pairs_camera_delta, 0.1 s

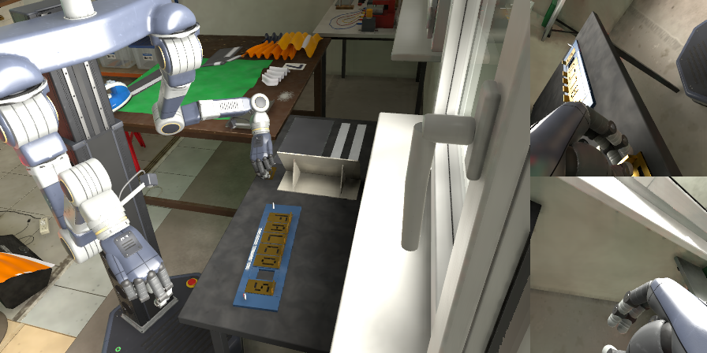R -201 213 791, 10 83 54, 69 33 -64, 20, tips 15 29 124, 23 65 125, 7 65 125, -10 40 66, -22 39 60. L 1 -9 1475, 32 81 50, 23 -57 79, 2, tips 15 -37 125, 24 -54 126, 6 -54 125, -10 -40 66, -22 -39 59. Base. Camera 1579, -7 -82 -57

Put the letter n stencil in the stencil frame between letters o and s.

R: position x=+0 y=+0 z=+0 grip=+1 thumb thumb_x=+0 thumb_y=-1 thumb_z=+0 index index_x=+0 index_y=+1 index_z=+0 ring ring_x=+0 ring_y=+0 ring_z=+0 little little_x=+0 little_y=+0 little_z=+0 | L: position x=+0 y=+0 z=+0 grip=-2 thumb thumb_x=+0 thumb_y=-5 thumb_z=-2 index index_x=-1 index_y=+2 index_z=-1 middle middle_x=+0 middle_y=+1 middle_z=-1 ring ring_x=+0 ring_y=+0 ring_z=+0 little little_x=+1 little_y=+0 little_z=-1 | base forward=+0 left=+0 turn_left=+0.0
